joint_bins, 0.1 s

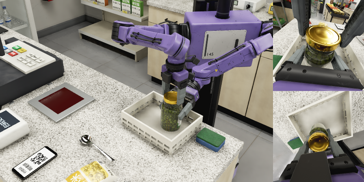R joints 124 61 71 99 66 122 -128, 493 -306 156, 0 0 -100, -84 -55 0, 70. L joints 113 -18 63 83 20 41 97, 493 -308 83, 62 -68 -39, -74 -67 0, 83. Torso joints 654. Camera 1413 -503 815, -82 5 -56, 7 100 -1

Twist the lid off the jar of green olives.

128 128 128 128 128 128 128 164 128 128 128 128 128 128 128 198 128
